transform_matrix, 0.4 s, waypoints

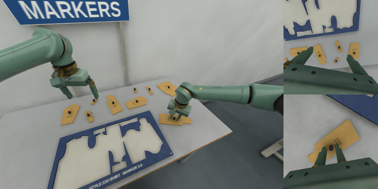R 499 -198 27, 0 0 -100, 51 86 0, 28. L 477 268 227, 0 0 -100, 0 100 0, 110. Base. Camera 172 1 523, 73 1 -68, 1 -100 0
right matrix: -0.858 0.513 -0.001 0.499 0.513 0.858 -0.002 -0.198 -0.001 -0.003 -1.000 0.027; gripper: 0.028
left matrix: -1.000 -0.001 -0.001 0.477 -0.001 1.000 0.000 0.268 0.001 0.000 -1.000 0.227; gripper: 0.110
base: 0.000 0.000 0.000

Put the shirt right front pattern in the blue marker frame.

right matrix: -0.858 0.514 -0.001 0.499 0.514 0.858 -0.001 -0.197 0.000 -0.002 -1.000 0.019
left matrix: -1.000 -0.001 0.000 0.477 -0.001 1.000 0.000 0.268 0.000 0.000 -1.000 0.227
